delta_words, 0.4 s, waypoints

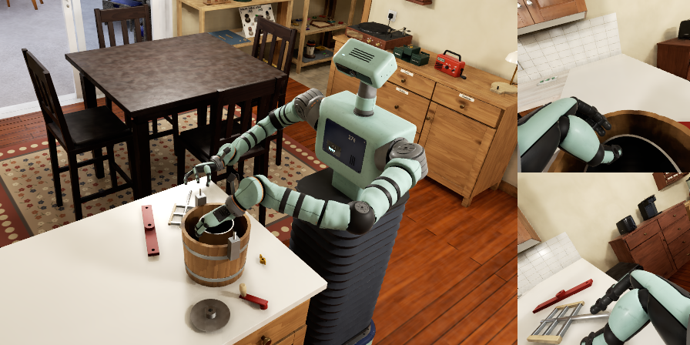R -157 1047 1491, -8 25 -96, -100 0 8, 46, tips 8 1 104, 18 36 103, 6 82 107. L -93 906 1059, -37 86 34, 68 0 73, 25, tips 13 -20 105, 18 -57 105, 4 -58 105. Base. Camera 1087, 4 55 83, 100 -7 0

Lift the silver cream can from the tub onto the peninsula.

R left 1 up 77 away 19 tipaway 9 ccw 5 open 1t500500500i500502501m499503499 L down 24 tipaway 0 close 15t500492500i500509500m500508500 B500500500
